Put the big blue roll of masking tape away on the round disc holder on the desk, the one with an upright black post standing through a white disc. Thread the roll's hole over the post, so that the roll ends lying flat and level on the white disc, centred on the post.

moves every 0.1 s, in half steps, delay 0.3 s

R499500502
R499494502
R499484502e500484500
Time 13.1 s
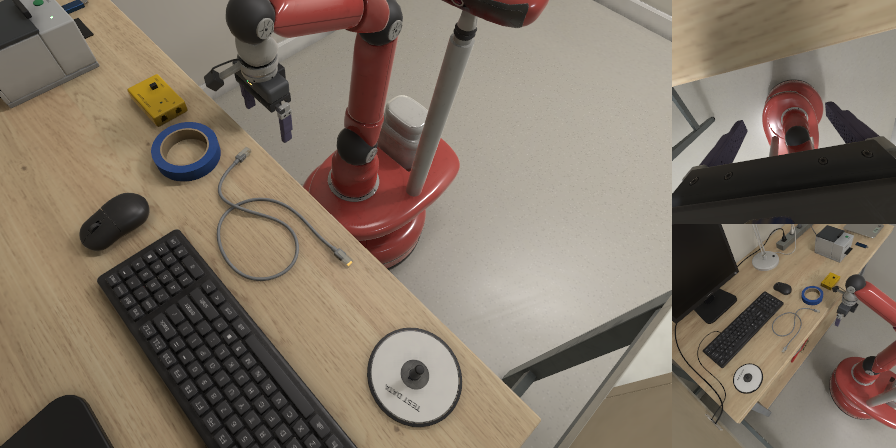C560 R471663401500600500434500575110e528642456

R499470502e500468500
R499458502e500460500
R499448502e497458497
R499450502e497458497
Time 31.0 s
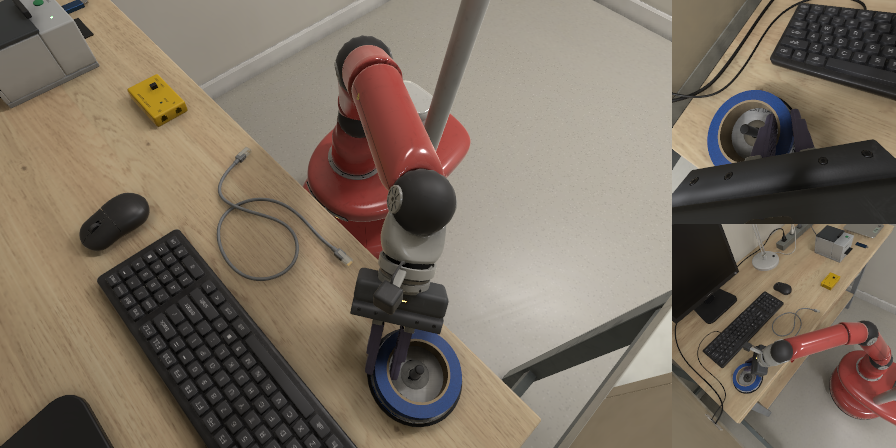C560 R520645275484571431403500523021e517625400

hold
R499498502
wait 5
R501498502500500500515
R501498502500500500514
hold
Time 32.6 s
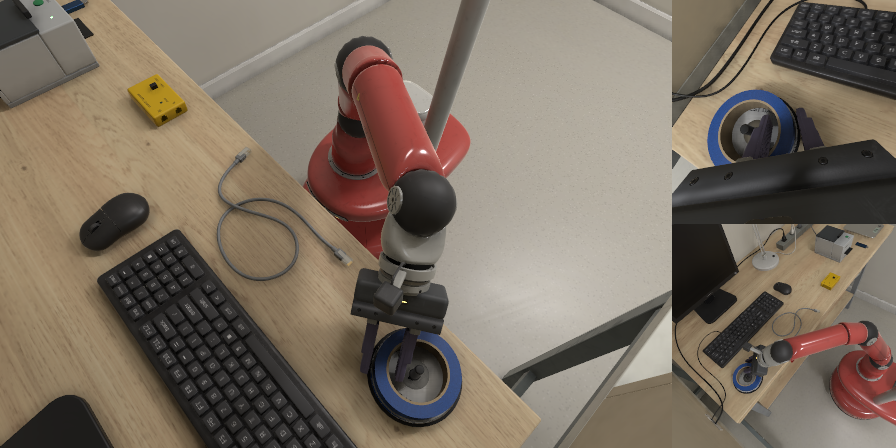C560 R520645275484571431403500523035e517625400

R502474507
R501466511
R503462513
R505460520
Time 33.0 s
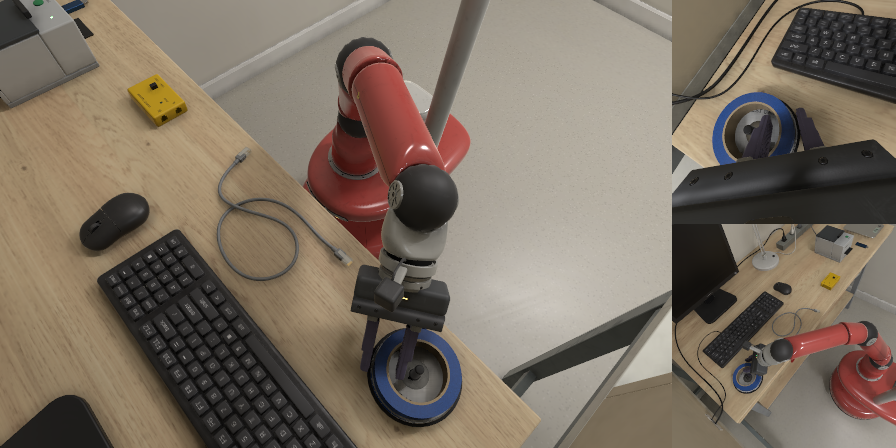C560 R520641276484571431403500523035e517625399

R507458527
R507458535
R508462541
R510464548
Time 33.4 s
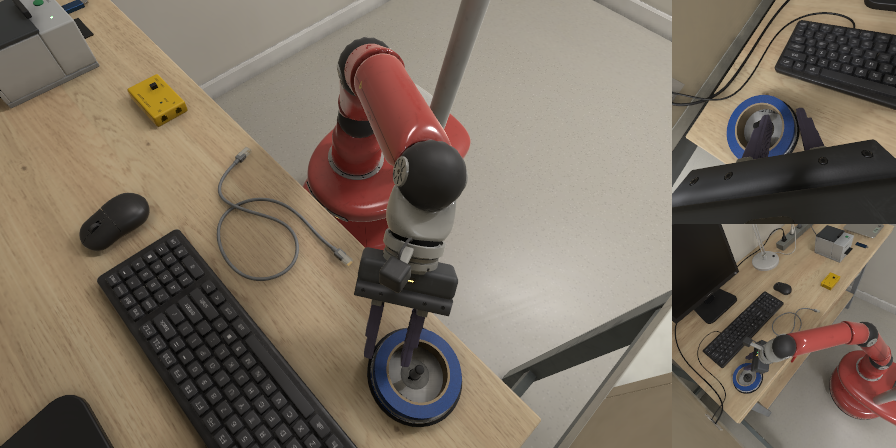C560 R521633279484571431403500523035e518625400

R512466551
R511470552
R511474552
R512478551
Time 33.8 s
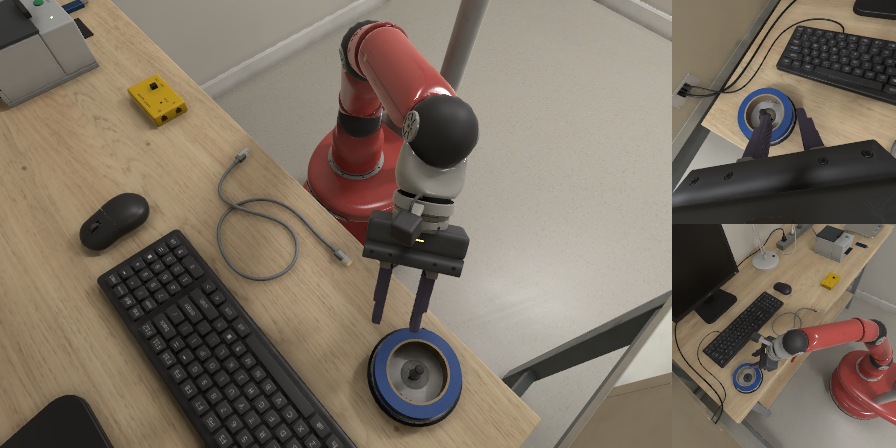C560 R523625289484571431403500523035e519620408

R509484544
R506490533
R503492521
R501494513
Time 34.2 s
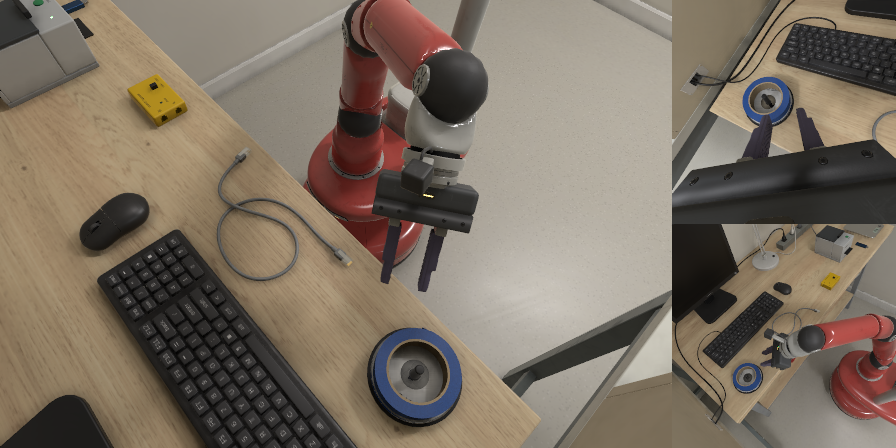C560 R526620299484571431403500523035e520616418

hold
hold
hold
hold
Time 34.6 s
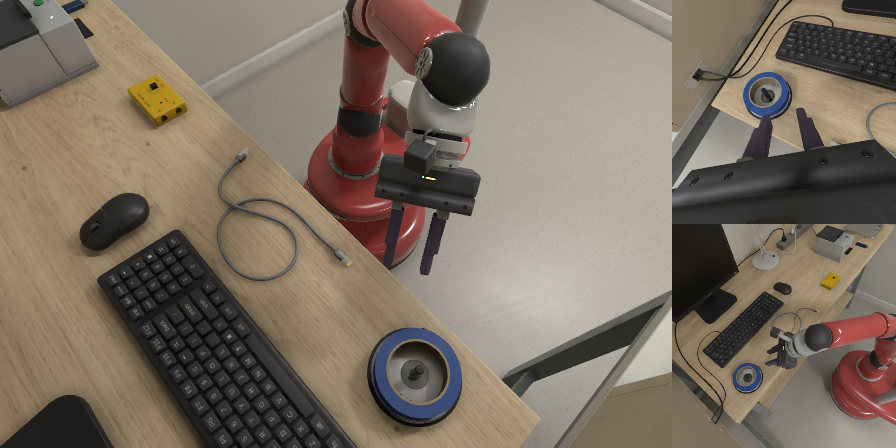C560 R526619302484571431403500523035e520615420

hold
hold
hold
hold
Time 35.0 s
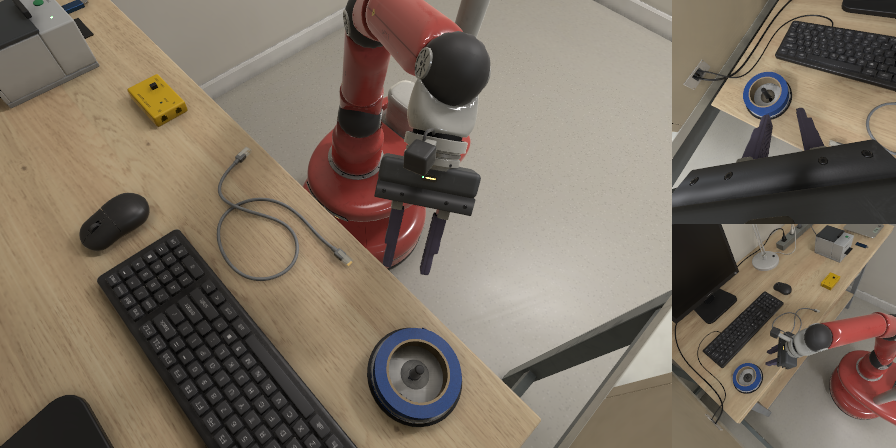C560 R526620302484571431403500523035e520615420

hold
hold
hold
hold
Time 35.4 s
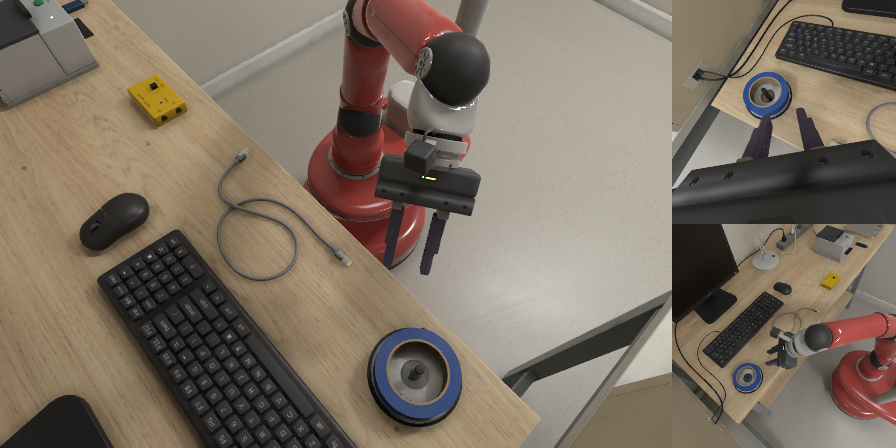C560 R526620302484571431403500523035e520615420

done
